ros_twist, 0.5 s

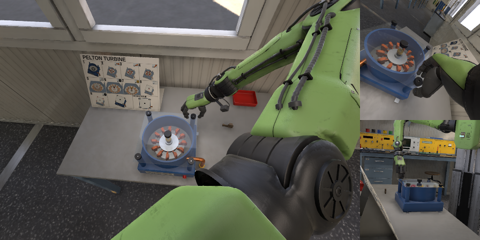R 385 -333 175, 0 -1 -100, 70 71 0, 40, tips 15 19 124, 24 74 125, 6 74 125, -10 41 66. Base. Head -37 57. Camera 106 -43 759, 43 -33 -84, -61 -80 0

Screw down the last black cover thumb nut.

twist: {linear: {x: -0.001, y: 0.000, z: 0.001}, angular: {x: -0.13, y: 0.01, z: 0.58}}
gripper: {position: 0.040}
thumb: {thumb_x: 0.000, thumb_y: 0.000, thumb_z: 0.000}
index: {index_x: 0.000, index_y: 0.000, index_z: 0.000}
middle: {middle_x: 0.000, middle_y: 0.000, middle_z: 0.000}
ring: {ring_x: 0.000, ring_y: 0.000, ring_z: 0.000}
cmd_vel: {linear: {x: 0.000, y: 0.000}, angular: {z: 0.000}}
head: {pan: 0.00, tilt: 0.00}
